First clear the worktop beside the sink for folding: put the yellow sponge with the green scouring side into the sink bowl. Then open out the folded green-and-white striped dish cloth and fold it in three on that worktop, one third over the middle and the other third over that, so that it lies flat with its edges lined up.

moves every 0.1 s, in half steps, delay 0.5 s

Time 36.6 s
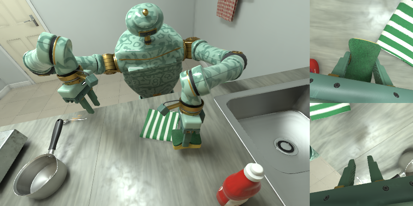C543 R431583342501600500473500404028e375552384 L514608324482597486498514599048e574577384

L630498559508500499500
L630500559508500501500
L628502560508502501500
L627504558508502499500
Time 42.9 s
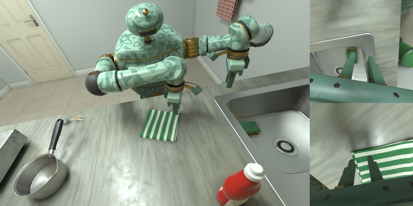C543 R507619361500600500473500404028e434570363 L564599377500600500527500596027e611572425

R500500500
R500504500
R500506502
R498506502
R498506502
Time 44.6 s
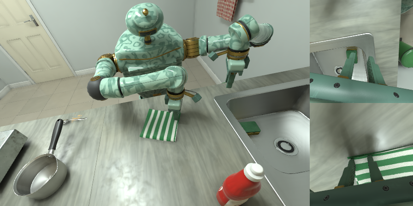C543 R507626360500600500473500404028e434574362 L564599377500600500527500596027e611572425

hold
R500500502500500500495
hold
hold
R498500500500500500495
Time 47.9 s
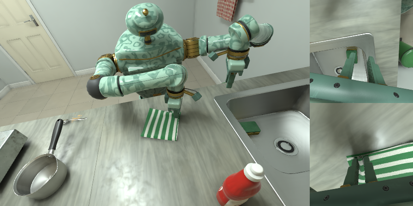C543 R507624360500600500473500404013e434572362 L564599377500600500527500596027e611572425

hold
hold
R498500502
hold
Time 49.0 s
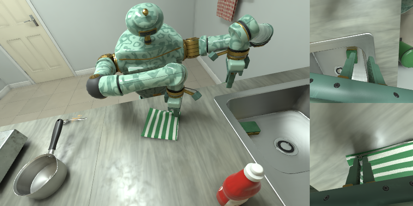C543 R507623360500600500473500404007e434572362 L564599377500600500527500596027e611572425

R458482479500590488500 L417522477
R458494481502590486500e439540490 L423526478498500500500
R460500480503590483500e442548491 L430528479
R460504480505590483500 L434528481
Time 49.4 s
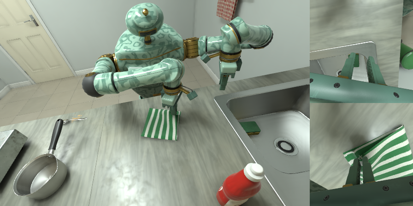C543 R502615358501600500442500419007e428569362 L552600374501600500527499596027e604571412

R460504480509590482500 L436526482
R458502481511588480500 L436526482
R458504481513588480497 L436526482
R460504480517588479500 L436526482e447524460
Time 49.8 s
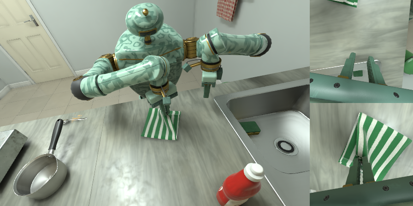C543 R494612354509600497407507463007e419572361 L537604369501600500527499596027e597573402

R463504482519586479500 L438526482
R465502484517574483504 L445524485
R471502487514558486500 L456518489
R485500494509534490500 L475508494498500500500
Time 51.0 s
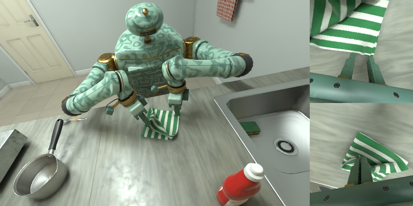C543 R476614344532594490455525586002e394594364 L507616360500600500527500596027e574581383

L497514507
L494530511
L494540513
L494536513
L495522509
L499506504
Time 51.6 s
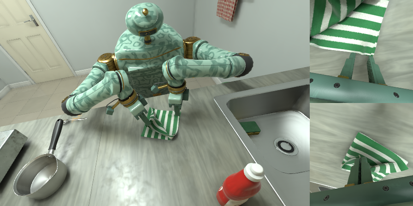C543 R476614344532594490455524586002e394594364 L507616360500600500527500596027e574581383

hold
hold
hold
L500502502
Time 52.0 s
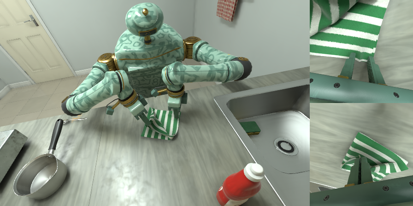C543 R476614344532594490455524586002e395594364 L506624363500600500527500596027e574586383

L500506502
L500508502
L500498502
hold
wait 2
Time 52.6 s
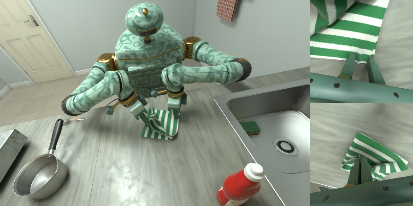C543 R476614344532594490455524586002e395594364 L506625363500600500527500596027e574587383

hold
hold
hold
L500504500
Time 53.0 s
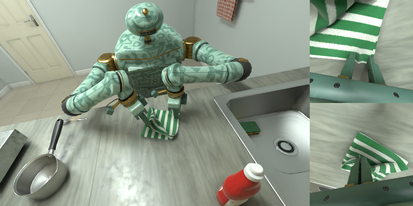C543 R476614344532594490455524586002e395594364 L506625363500600500527500596027e574586383

L500506500
L500498502
hold
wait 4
L500500500500500500495
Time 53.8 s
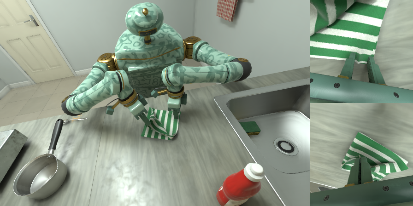C543 R476614344532594490455524586002e395594364 L506624363500600500527500596027e574586383

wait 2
L498500502500500500495
hold
L500500502500500500495
hold
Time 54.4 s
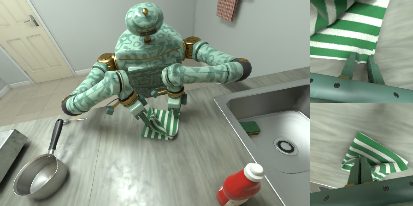C543 R476614344532594490455524586002e395594364 L506625363500600500527500596023e574586383

L500500502500500500496
hold
L500500500500500500497
hold
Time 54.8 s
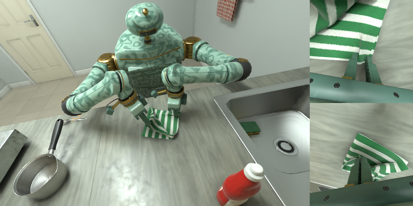C543 R476614344532594490455524586002e395594364 L506625363500600500527500596013e574586383

hold
hold
hold
L500498502500500500505
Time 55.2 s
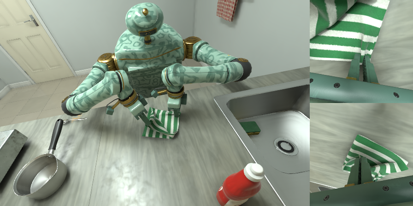C543 R476614344532594490455524586002e395594364 L506625363500600500527500596007e574586383

L500496502
L500494502
L500492500
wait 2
L498494502
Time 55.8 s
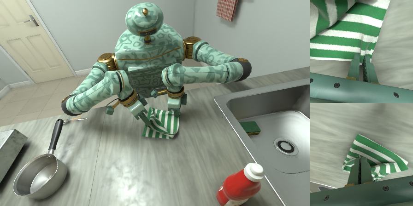C543 R476614344532594490455524586002e395594364 L506624363500600500527500596012e574586383

L498490502
hold
hold
L500498502500500500496
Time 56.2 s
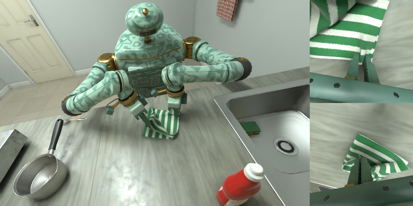C543 R476614344532594490455524586002e395594364 L506623363500600500527500596012e574586383

hold
hold
L500500500500500500497
hold
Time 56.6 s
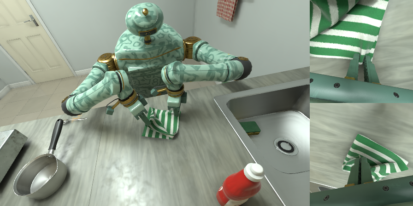C543 R476614344532594490455524586002e395594364 L506622363500600500527500596012e574585383

L500498502500500500497
L500498502
hold
L500500500498500500504
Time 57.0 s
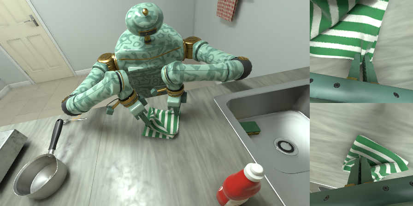C543 R476614344532594490455524586002e395594364 L506622363500600500527500596008e574585383

hold
hold
hold
hold
R489480498499506508500 L510470496496482499500
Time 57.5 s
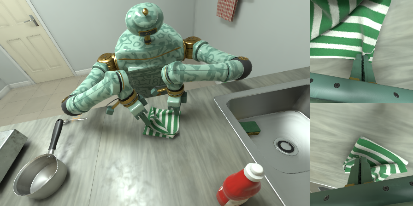C543 R476614344532594490455524586002e395594364 L506622363500600500527500596002e574585383

R481462493501512518500 L520438488492460499500
R474444490500518526500 L530410483486444500500
R469436487499522531500 L533400478484436501500
R466426481492524528500 L533394468480444501500
R470420477487522520500 L532392460478460502500
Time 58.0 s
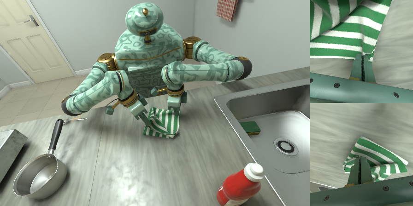C543 R475613344530595490455523586002e395592363 L506621362500600499523501597002e574584383

R472414468481520509500 L530394448474482500500
R477408459478518500500e492426526 L526400439473500496500
R478404455473516494500e492434526 L525402433470510493500
R480402455470516493500e494450523 L523402431470514491500
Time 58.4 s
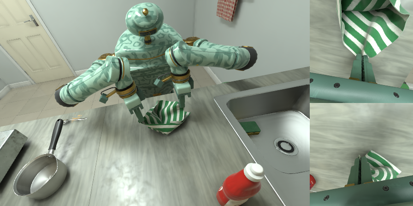C543 R469600340509598485465517592002e398574363 L513601357502599488482512598002e577571386

R480402455470514491500 L523400431470514489500
R482404450472512490500 L523402429470514489500
R485406444472510490500 L521406430472512490500
R488404439472508492500 L518406428472508492500
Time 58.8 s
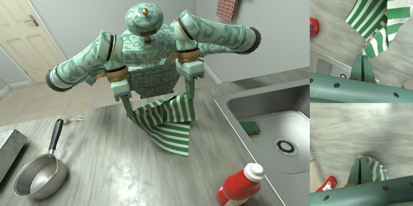C543 R464582332504595470477530592002e398558368 L519580345504595471477529593002e576557391

R489404435473504494500 L515406431473504494500
R491408435475500496500 L513408433475502494500
R494420440477500498500 L512420439477500496500
R494436450481500497500 L508436452481500495500
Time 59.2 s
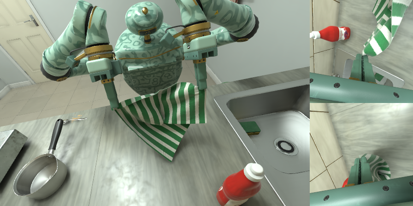C543 R460562321506587452487549586002e398550372 L523560331506587452488549587002e572547394

R497462472488500498500 L506464473488500498500
R498486490 L502486489
hold
L500500500500500498500
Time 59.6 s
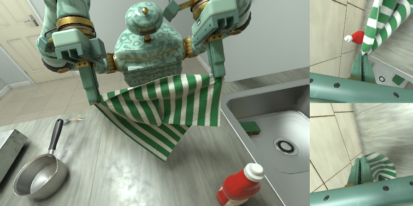C543 R458543308508578438491563577002e405544374 L526541317508578438490562578002e562540395

hold
hold
hold
hold
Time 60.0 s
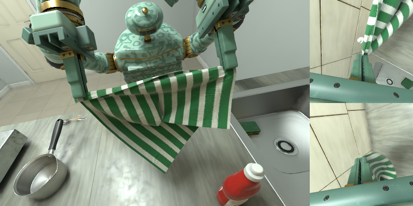C543 R458538304509574434491567574002e407543374 L527537313508575434491567574002e559539394

hold
hold
hold
hold
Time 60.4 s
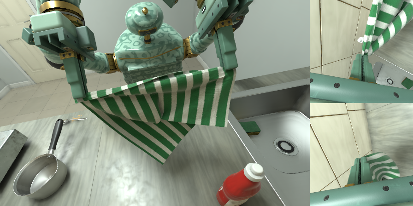C543 R458539304509574434491567574002e407543374 L527537313509575434491567574002e559539394

hold
hold
hold
hold
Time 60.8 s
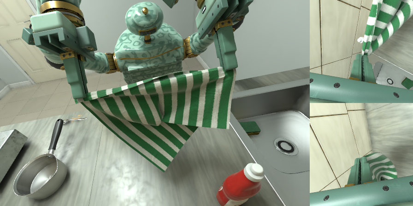C543 R458539304509574434491567574002e407543374 L526537313509575434491567574002e559539394

hold
hold
hold
hold
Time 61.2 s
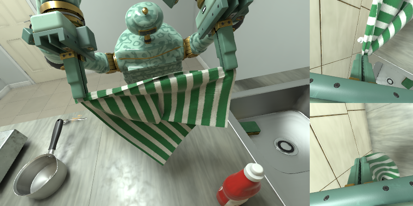C543 R458539304509574434491567574002e407543374 L526537313509575434491567574002e559539394

hold
hold
hold
hold
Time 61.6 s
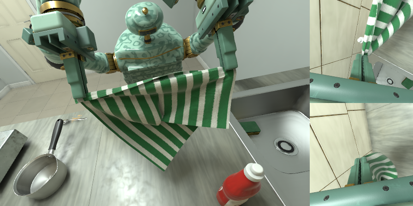C543 R458539304509574434491567574002e407543374 L526537313509575434491567574002e559539394

hold
hold
hold
hold
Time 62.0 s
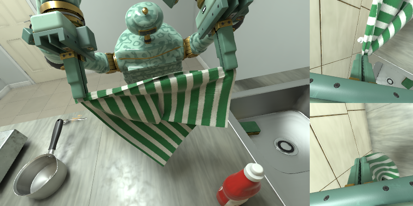C543 R458539304509574434491567574002e407543374 L526537313509575434491567574002e559539394

hold
hold
hold
hold
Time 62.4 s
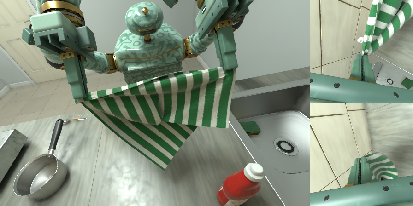C543 R458539304509574434491567574002e407543374 L526537313509575434491567574002e559539394

hold
hold
R498526512504500501500 L498526514504500501500
R498556527511500502500 L494558525509500503500e539530493
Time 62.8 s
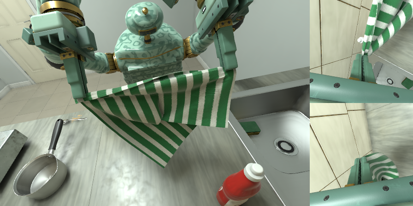C543 R458539304509574434491567574002e407543374 L526537313509575434491567574002e559539394

R496584537515500504500 L492586536514500502500e549542492
R495600545519500503500 L491602544518500501500e549544492
R493604558523500502500 L488606559523500502500e550542498
R491604570525500504500 L488604571525500504500e544544495
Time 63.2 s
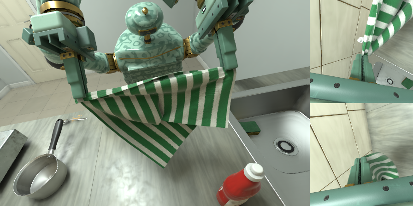C543 R458539304509575434491567574002e407543374 L526537313509575434491566574002e559539394

R491602579527500504500 L489604579527500506500e540540497
R489602581529500503500 L487602581529500505500e536540498
R490600583529500503500e479526497 L488602583529500503500e532544497
R488600583529500505500e473548494 L488600583529500503500e525548494
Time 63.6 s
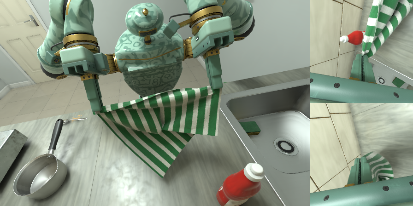C543 R457560314507582444490557582002e397552371 L525558323508582443490557581002e571548393

R488598583529500503500 L488600585529500503500e523554492
R490596583527500504500 L488596583527500504500
R490592583525500504500 L488592583527500504500
R491586579523500504500 L489586581525500504500
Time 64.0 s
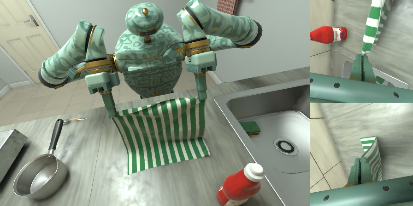C543 R455581330505591460489541591002e389561371 L522579338506591459489541590002e579557392

R491584577523500502500 L489584579523500504500
R489582579523500502500 L489582579523500502500
R489574577521500503500 L489574579521500503500
R490562573519500503500 L490564575519500503500
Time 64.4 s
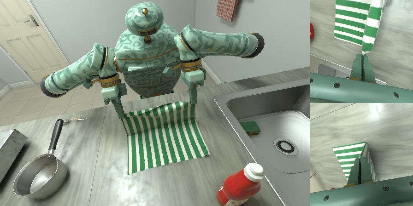C543 R453599344503597475488525596002e385570370 L521597353504597474489526596002e583566391

R492546562515500504500 L492546562514500502500
R494530548511500502500 L494530548512500502500e500536498
R496514527506500501500 L495512529e498524498
hold
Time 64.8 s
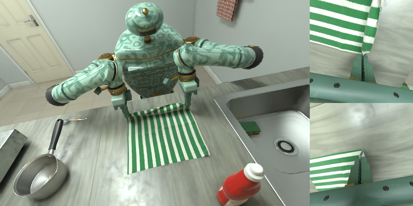C543 R450618362501600492488508599002e381585370 L518616371502600492488509599002e586581391

R501498504
L500500500
hold
hold
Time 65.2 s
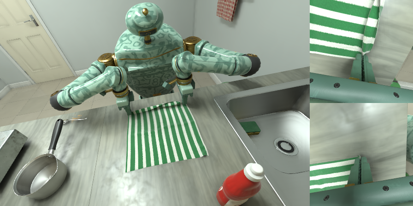C543 R449625372500600499488501599002e380591370 L517624381500600500488500599002e586588390

hold
L500500500
hold
hold
L500500502
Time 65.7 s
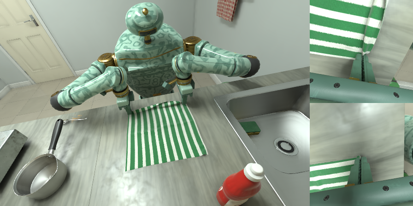C543 R449625372500600500487500599002e380591370 L517624381500600500488500599002e586589390

hold
R500496498 L500496498
R500478490 L502478488504500499500
R502460477 L502460477506500501500
R505444467500500498500 L504444465511500502500
R505442457 L506440452512498502500
R506454440 L508454438521498503500
R509474430500500500500 L508474426525500504500
R509492423 L510494417529500503500
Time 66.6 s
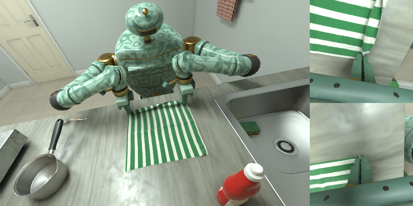C543 R449622371500600500487500599002e380590370 L517621379500600502488498599002e586587390

R508506426 L511506419529500503500
R507520434 L509516432525500504500
R507534446 L507522444521500503500
R505542455 L507528454518500501500
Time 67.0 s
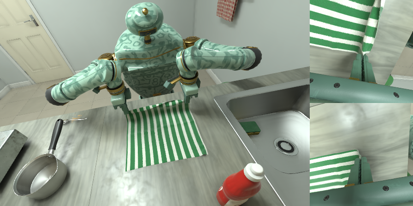C543 R451612358500600501487499599002e383580369 L519610366498599517488483598002e582577388

R504546463 L506532461516500501500
R503542471 L505530469514500502500
R502534477 L504522477510500500500
R502524488 L502512488
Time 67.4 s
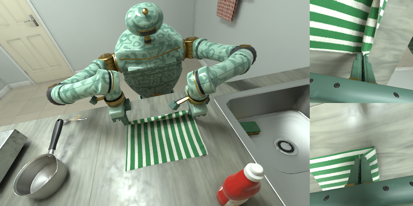C543 R452616344500600501487499599002e386580367 L520613351495593536489464593002e573573384

R500516498 L500504498500500500527
R500508502
hold
hold
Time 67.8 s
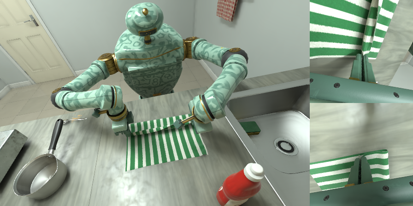C543 R453625337500600500487500599002e388585366 L521619344494589546489454588002e564574380

R500502500502500500513 L500502502496500499512
R501502494 L501508504473500494500e545520513
R502502489500500500519 L499514504448502492506e573534524
R502502486 L499514504434502493500
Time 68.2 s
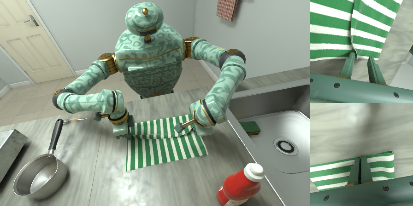C543 R453626337500600500487500599002e388586366 L521620343494589546489453588029e563574380

R502500486 L498514500438500492500
R500490490 L501510482463500496500
R501480492 L504506463488500498500
R503484481 L508502450
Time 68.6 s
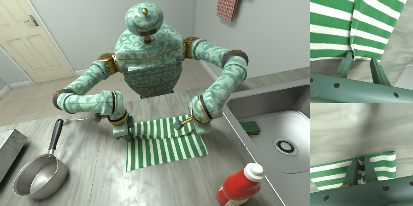C543 R453626335500600501487499599033e389586365 L521621344497596529488471595047e571578382

R504496475 L506502452500500500500
R503510481 L504506465
R501518494 L503510481
R496514501 L505506495
